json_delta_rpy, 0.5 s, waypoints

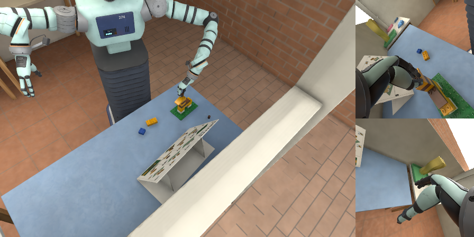R 449 -379 485, 0 0 -100, 94 -34 0, 81, tips 13 -10 103, 18 89 104, 3 89 105. L 423 254 162, 0 0 -100, -41 91 0, 7, tips 13 -29 105, 18 -47 105, 3 -50 105. Camera 1169 -124 1156, -50 24 -83, 36 93 6

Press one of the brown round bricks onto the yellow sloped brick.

{"right": {"position": {"x": 0.1, "y": 0.2, "z": 0.0}, "thumb": {"thumb_x": -0.1, "thumb_y": 0.0, "thumb_z": 0.0}}, "left": {"position": {"x": -0.1, "y": 0.4, "z": -0.7}, "rotation": {"roll": 0.1, "pitch": 0.1, "yaw": 0.0}, "grip": 0.24, "thumb": {"thumb_x": 0.2, "thumb_y": 7.7, "thumb_z": 0.2}, "index": {"index_x": 0.2, "index_y": -8.5, "index_z": 0.3}, "middle": {"middle_x": -0.3, "middle_y": -7.1, "middle_z": 0.3}}}
